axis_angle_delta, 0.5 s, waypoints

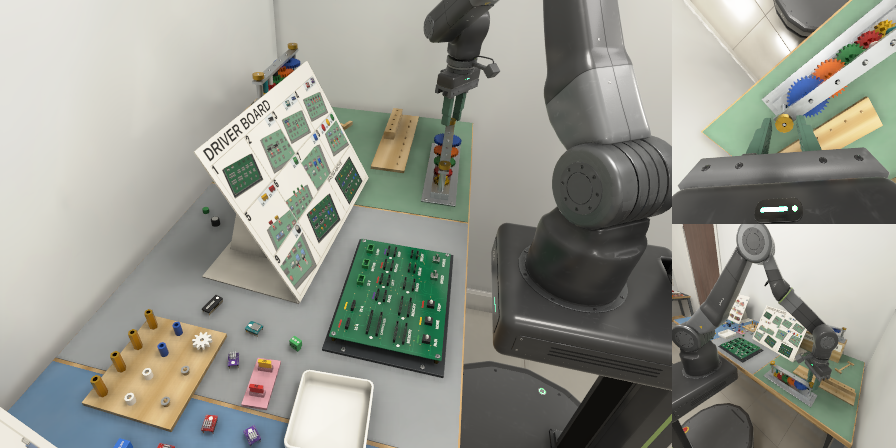R 287 -484 894, 0 0 -100, 55 83 0, 35. Camera 305 602 1372, 20 -76 -62, -97 -26 1

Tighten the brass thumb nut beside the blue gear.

position: 0.0 0.0 0.0; rotation: 0.00 0.00 1.00 21.4
